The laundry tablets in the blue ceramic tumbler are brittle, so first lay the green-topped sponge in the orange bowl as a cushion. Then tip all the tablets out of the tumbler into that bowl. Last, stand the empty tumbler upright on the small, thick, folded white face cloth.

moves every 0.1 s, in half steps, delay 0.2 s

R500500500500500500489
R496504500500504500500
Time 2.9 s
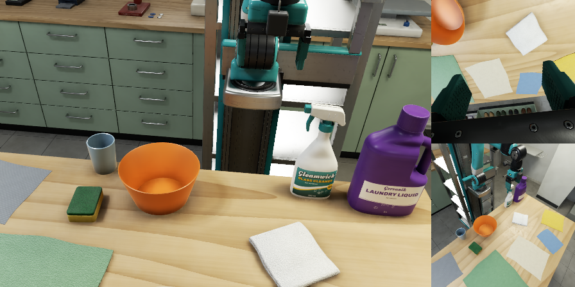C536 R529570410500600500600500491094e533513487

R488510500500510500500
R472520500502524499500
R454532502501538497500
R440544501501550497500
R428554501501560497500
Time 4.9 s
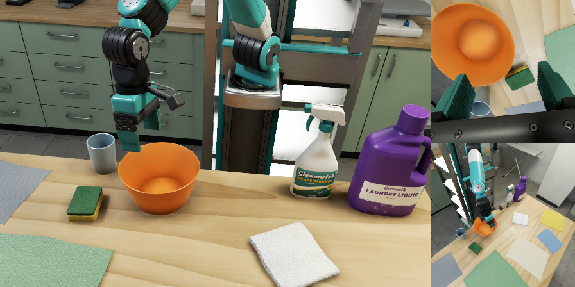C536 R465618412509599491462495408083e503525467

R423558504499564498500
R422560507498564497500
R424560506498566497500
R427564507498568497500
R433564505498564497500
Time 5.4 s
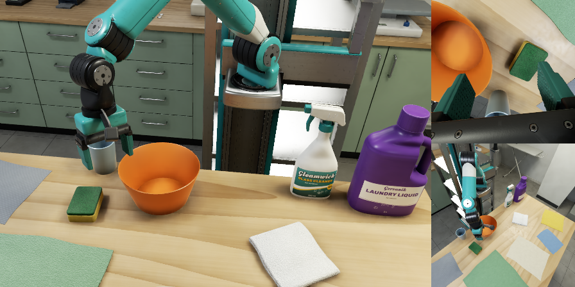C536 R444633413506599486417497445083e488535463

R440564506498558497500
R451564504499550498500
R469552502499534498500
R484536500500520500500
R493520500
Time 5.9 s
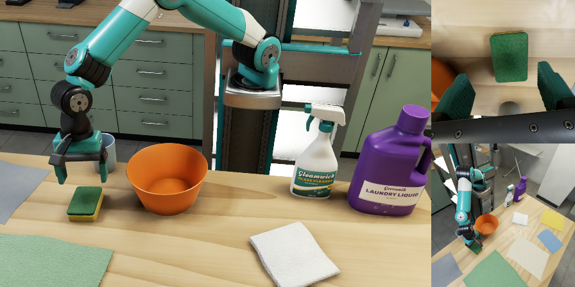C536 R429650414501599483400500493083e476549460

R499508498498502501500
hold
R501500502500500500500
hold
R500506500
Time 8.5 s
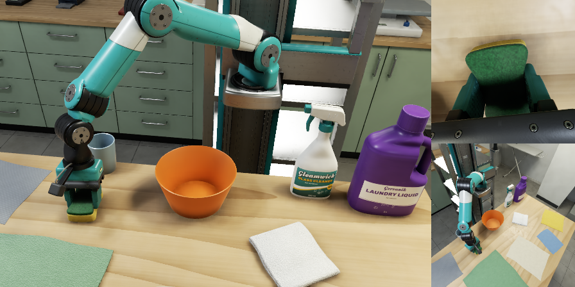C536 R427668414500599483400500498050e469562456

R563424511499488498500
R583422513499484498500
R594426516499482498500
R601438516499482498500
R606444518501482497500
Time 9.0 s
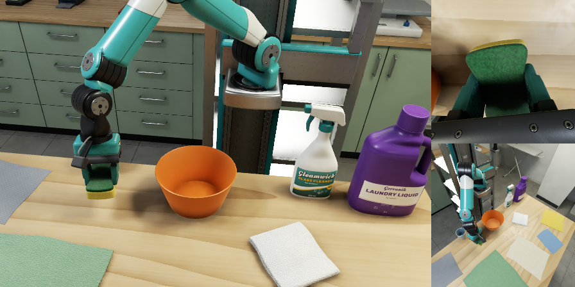C536 R442650417502598482401500488050e479545460

R611452517502482499500
R614462518502482499500
R615476517500482500500
R621488518500480500500
R611502517500482500500
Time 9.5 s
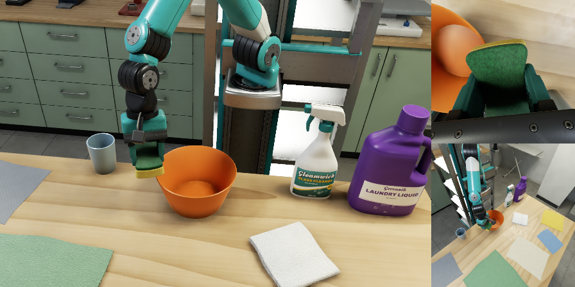C536 R470638421506598483404501473050e497528466

R591514515502484499500
R567520511502486499500
R541518506501490502500
R519512505
hold
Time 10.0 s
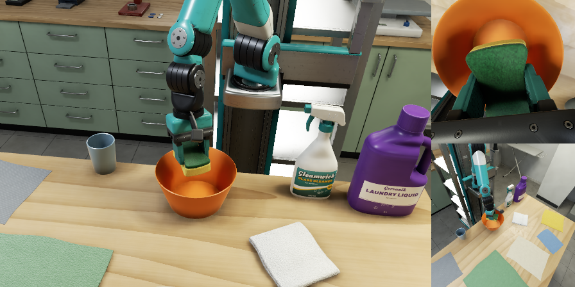C536 R493640425507598484409500459050e509523467

hold
R499502498
R500512500
R500528500
R500552500
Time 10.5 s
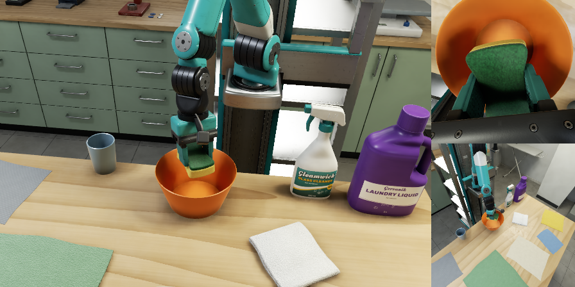C536 R495641425507599484409500458050e510523466

R501574497
R501586497
R500582500499500498500
R498570501
R500556500
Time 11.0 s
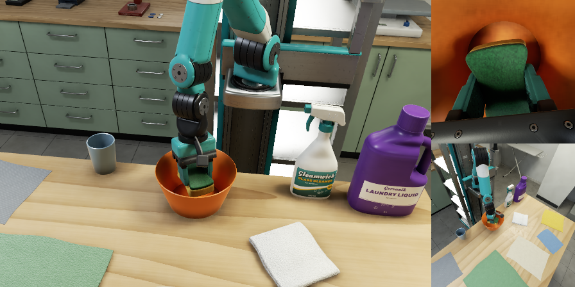C536 R495658425507599485409500458050e503532455

R501536502
R501522502
hold
R500504500
hold
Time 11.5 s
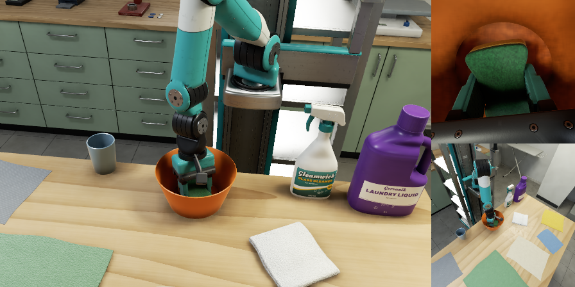C536 R495669425508598484409501458050e496542446

hold
R500500500500500500540
R500500500500500500540
R500500500500500500539
hold
hold
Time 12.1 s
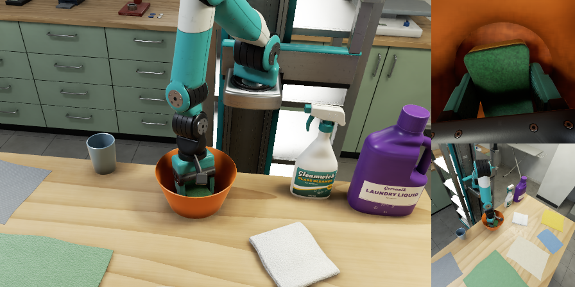C536 R495669425508598484409500458076e496543446

hold
R500498500
R500486500
R500470500
R500442500
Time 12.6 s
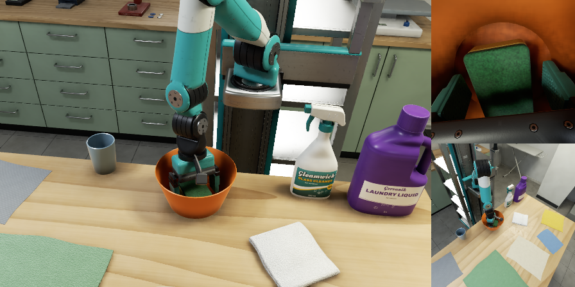C536 R495669425508598484409500458094e496543446

R498420504
R485404509493502497500
R466406518485506495500
R441424533476510491500
R419444544469512488500
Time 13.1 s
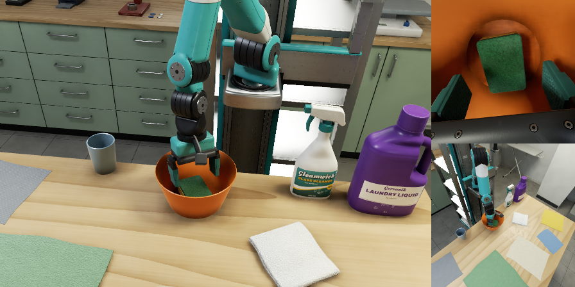C536 R493653426508598482409500458094e502530458

R400468555466514486500
R396480563464516487500
R392486565463516489500
R393490567464514491500
R394494568464514491500
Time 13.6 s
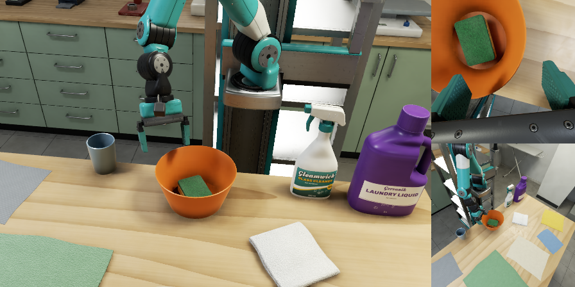C536 R473639438514589457405500469094e491526481

R392498570463516492500
R395502566461516493500
R397508562458516493500
R408516553461514493500
R427524537466512495500
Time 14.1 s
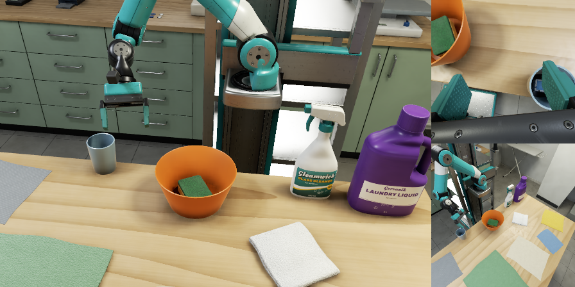C536 R445638455513569429402499482094e471539504

R455524518476510496500
R475522506485506498500
hold
hold
R502500499
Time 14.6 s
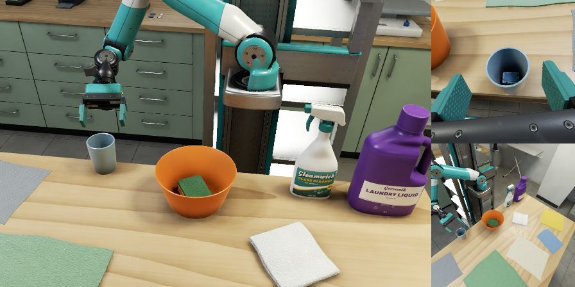C536 R429642463508548413400500491094e458558518

hold
R500502500
R500510496
R501524490
R502546480
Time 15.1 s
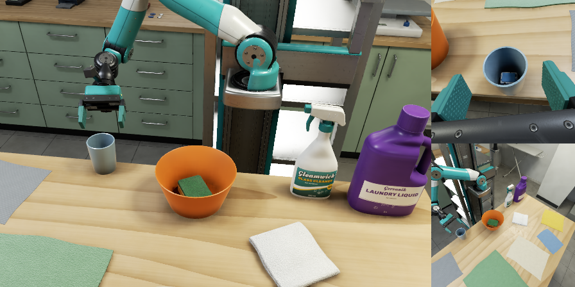C536 R429643463508547412400500491094e458559518

R502562473
R502570468
R503568470
R503558477
R502548480
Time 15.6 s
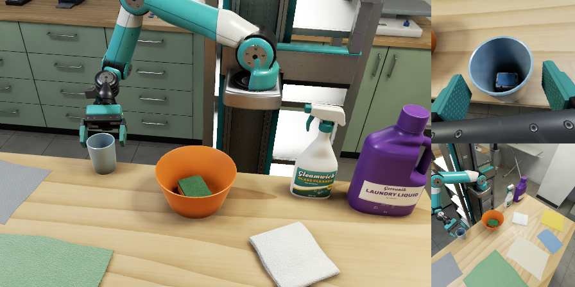C536 R429657457508547412400500491094e453569515

R502530487
R502518492
hold
hold
hold
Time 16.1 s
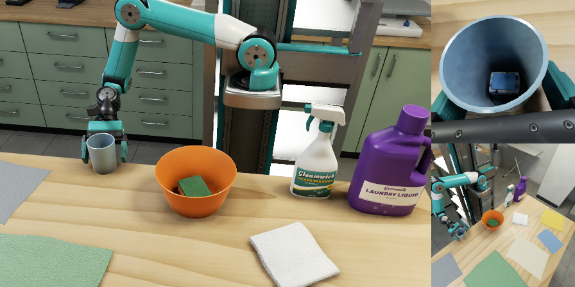C536 R430666453508547412400500491094e449578512

R500500500
R500500500500500500460
R500500500500500500460
R500500500500500500460
R500500500500500500460
R500498500500500500490
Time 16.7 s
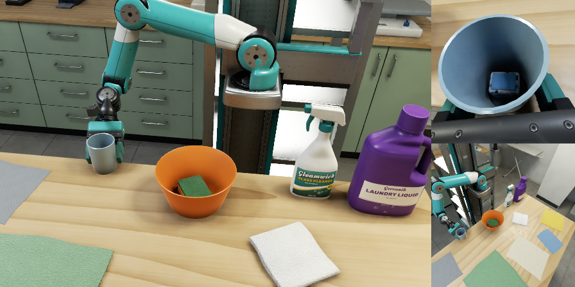C536 R430666453508547412400500491068e449578512

R500492500500500500490
R502484499503500501490
R507470500508498502500
R513460499515494505500
R525450499527490510500
R536448497535486512500
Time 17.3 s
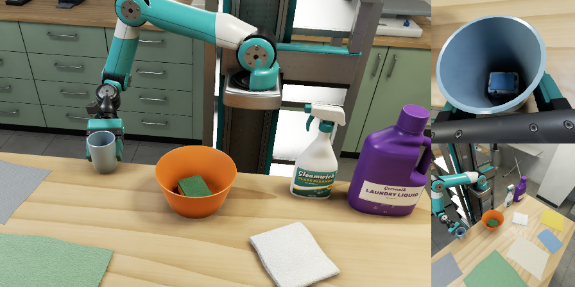C536 R430663453508549413400500491068e450574511

R546450495543484514500
R552458497546482514500
R559458497546482514500
R560460499546482514500
R563462497546482514500
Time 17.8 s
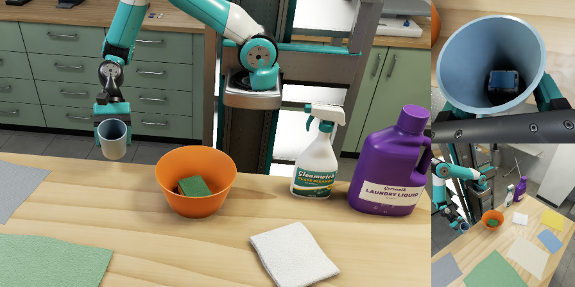C536 R440651453510575434403494478068e464547500

R565464496547482516500
R568466496547482516500
R570466495545482517500
R571470494545482517500
R573474493545482517500
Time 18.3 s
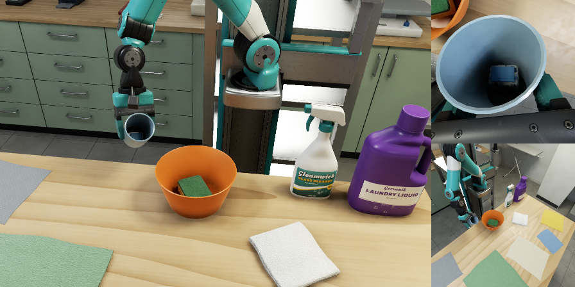C536 R456642452506595471409493460068e487527485

R568482492542484515500
R560488492536486513500
R543496493525490511500
R530498496516494507500
R512498497508498502500
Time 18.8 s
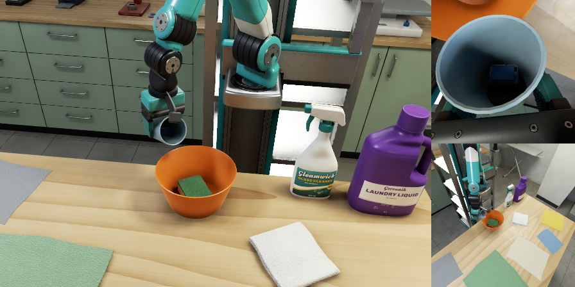C536 R473637451493600507416498446068e507520475

hold
R500500500
hold
hold
R502498499501500502500
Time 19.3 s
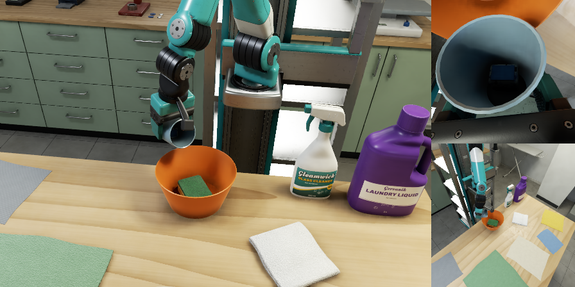C536 R477636450490598515418500443068e510520472

R503498498508500505500
R506498494515500510500
R508498493521498515500
R508498493526498519500
R508498493531500521500
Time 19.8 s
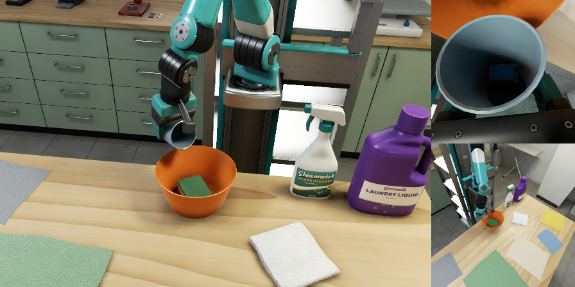C536 R478636450487597520418500443068e511521469

R507500489531500521500
R507500489532500523500
R509500488532500523500
R509500488532500523500
R510500489530500522500
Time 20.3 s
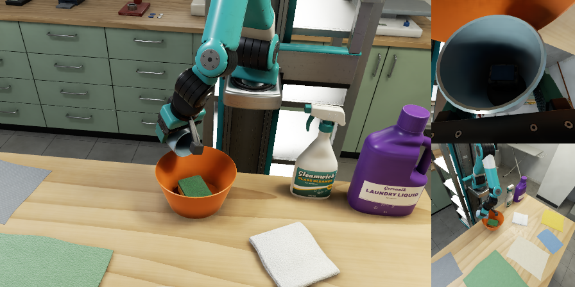C536 R480636447470585544418500443068e517527455

R509500488529500520500
R508498490524500516500
R506498491522500513500
R506498491520500514500
R505498490517500513500
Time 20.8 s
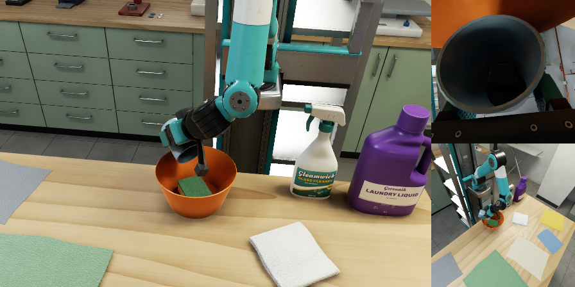C536 R482636444456564563418500443068e523539439

R508496490517500513500
R508498490516500511500
R506500491516500511500
R505498492515500510500
R504498495511500507500
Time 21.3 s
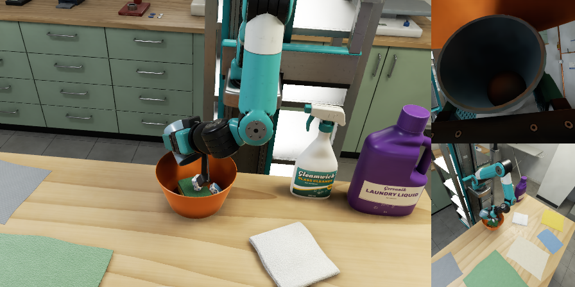C536 R484636442450548572418500443068e528548430

hold
hold
R500500500
hold
R500500500501500502500
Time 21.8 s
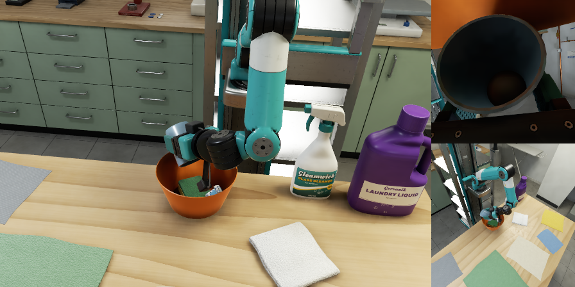C536 R485635441448540576418500443068e530554426

hold
hold
R499496503495500496500
R498490504490500492500
R495482508482498485500
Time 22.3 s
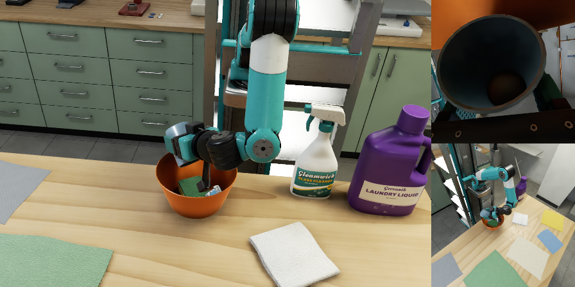C536 R484636441448539576418500443068e530555426

R497478507475498478500
R507474500469496467500
R520478483466492460500
R541484464467488452500
R556494445469484449500
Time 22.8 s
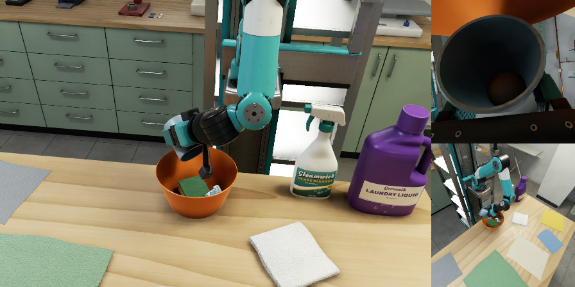C536 R484632442455560566419503441068e527539438

R568500431470482446500
R575504422469480444500
R580508419469480444500
R586510418469480444500
R588514414470482443500
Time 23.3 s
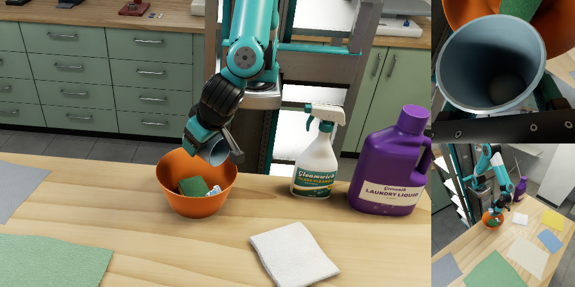C536 R499630428482590540434519427068e525526454

R586518418470482443500
R586526418468482442500
R584530422468484442500
R579536426469486441500
R576540428469486441500
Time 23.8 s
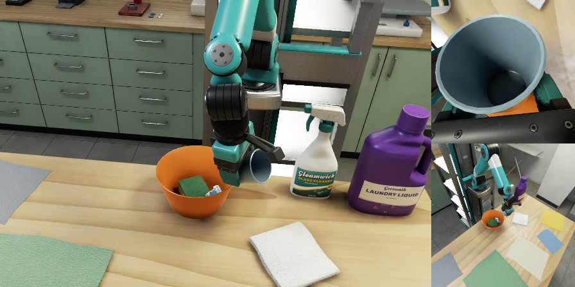C536 R521635407524596515459524412068e519529451

R576544433469486441500
R574548437469486441500
R567552445469488444500
R559554450471488448500
R544552464476492456500
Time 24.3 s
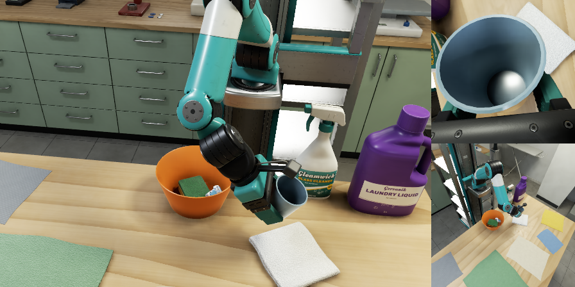C536 R541644389567575498482514403068e509548434

R529550475483494468500
R514538489491498482500
R507528496
R500512500499500498500
hold
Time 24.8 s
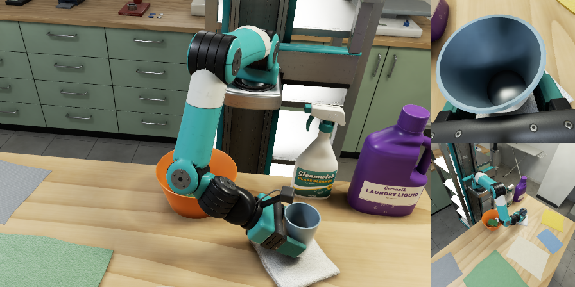C536 R552656381588548493491501400068e504575423

hold
hold
hold
R503504501
R503508501
R500510500
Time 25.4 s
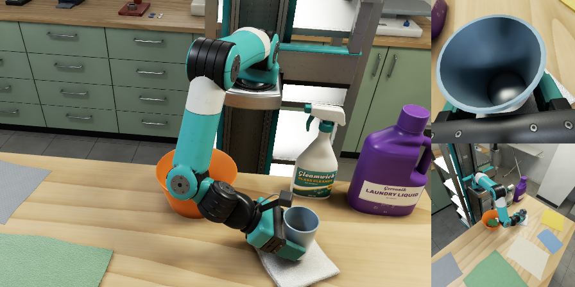C536 R552658381588547492491500400068e503577422

R498510501
R500510500
R500508500
R500508500
R499510503
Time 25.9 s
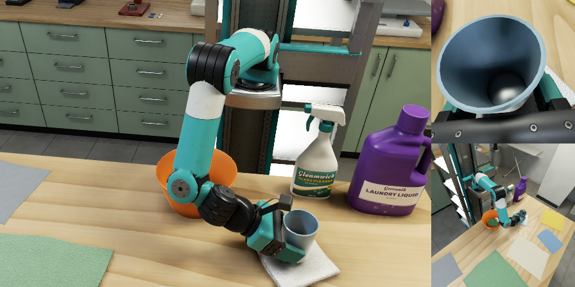C536 R552661381588547493491500400068e503579422

R501510502
R500500500
hold
hold
hold
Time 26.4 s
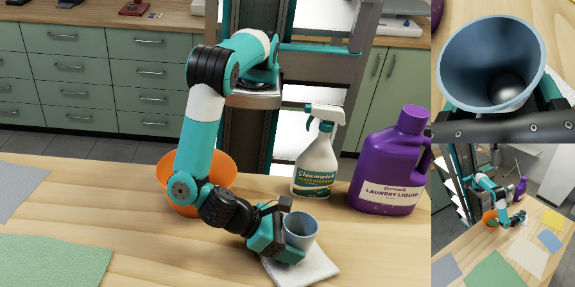C536 R552662381588547492491500400068e503580421

hold
hold
R501500502500500500526
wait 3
R500498500
R496492500
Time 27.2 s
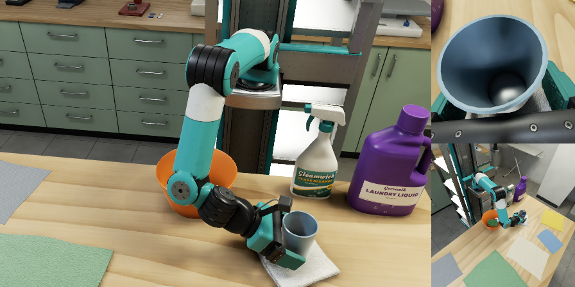C536 R552662381588547492491500400094e503580421

R488484500
R479470501
R473456502
R464442503
R460432503
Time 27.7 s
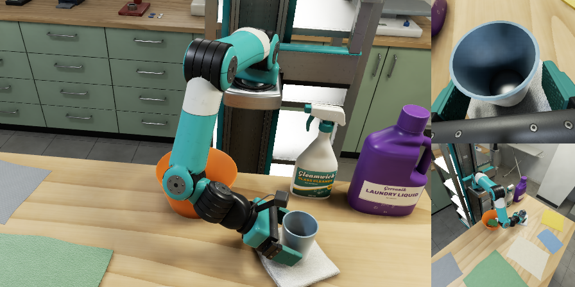C536 R549657381588547492491500400094e502578423

R455420504
R454414505
R452414506
R454418505
R464440503
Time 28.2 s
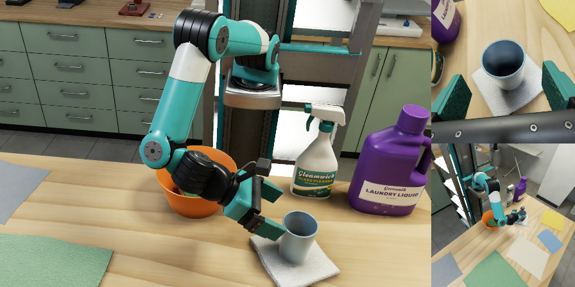C536 R538638382588547492491500400094e497565429

R478460502
R489482502
hold
hold
hold
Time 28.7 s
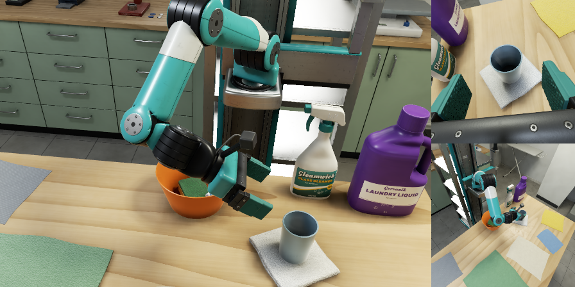C536 R531626383588547492491500400094e494559435

hold
hold
hold
hold
hold
